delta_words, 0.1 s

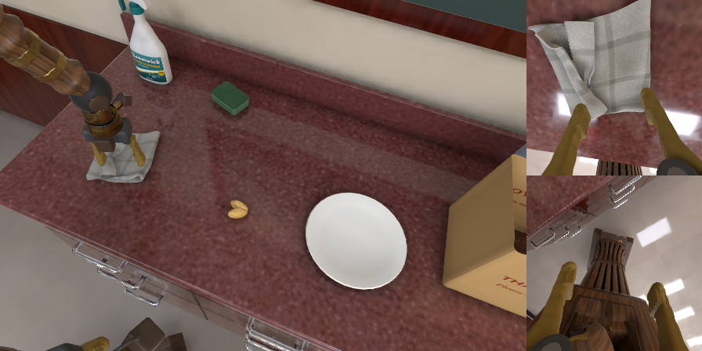R -148 431 -22, 0 100 -1, 39 -1 -92, 100. L -299 647 443, -5 100 0, 100 5 5, 73. Camera 1574, 5 85 53, 100 -6 0

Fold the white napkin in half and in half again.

R right 0 tipaway 0 L left 1 down 11 tipaway 0 close 30
